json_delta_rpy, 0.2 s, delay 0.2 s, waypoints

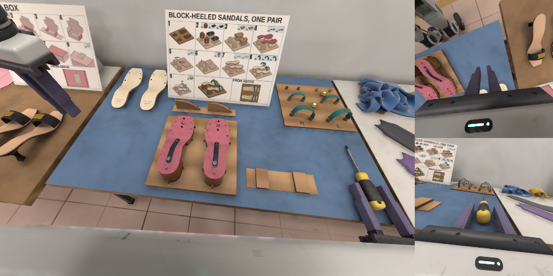R 303 -439 15, 100 -7 -7, -7 -100 0, 56. L 411 360 180, 0 0 -100, 26 97 1, 19. Head 3 55. Camera 142 3 463, 57 3 -82, 5 -100 0

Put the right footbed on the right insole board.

{"right": {"position": {"x": 31.4, "y": 0.1, "z": 50.4}, "rotation": {"roll": 0.0, "pitch": -0.4, "yaw": 0.0}}, "left": {"position": {"x": 24.4, "y": -11.2, "z": -11.8}, "rotation": {"roll": 0.0, "pitch": 0.1, "yaw": 0.0}, "grip": 0.56}}
